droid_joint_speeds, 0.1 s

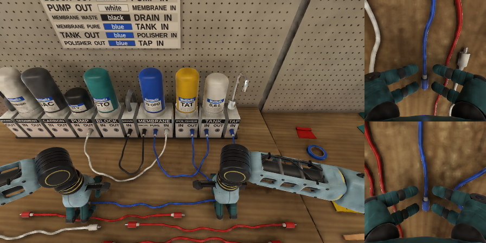R joints 54 45 -79 125 61 -92 76, 338 -121 9, 0 -1 -100, 100 2 0, 21, tips 19 -19 109, 19 19 109, -19 19 109, -19 -19 109. L joints 44 80 -70 131 68 -77 54, 330 287 7, -1 0 -100, -100 -2 1, 22, tips 19 19 109, 19 -19 109, -19 -19 109, -19 19 109. Torso joints 707. Base. Head 0 45. Camera 134 1 569, 71 0 -71, 0 -100 0

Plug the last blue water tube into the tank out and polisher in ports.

[-0.06, 0.00, -0.05, -0.07, -0.08, 0.09, -0.04, 0.81, 0.000, 0.000, 0.000, 0.000, 0.000, 0.000, 0.000, 0.000, 0.000, 0.000, 0.000, 0.000, -0.06, -0.07, -0.04, -0.08, -0.09, 0.06, 0.01, 0.81, 0.000, 0.000, 0.000, 0.000, 0.000, 0.000, 0.000, 0.000, 0.000, 0.000, 0.000, 0.000, 0.000, 0.000, 0.000, 0.00, 0.00, 0.00]
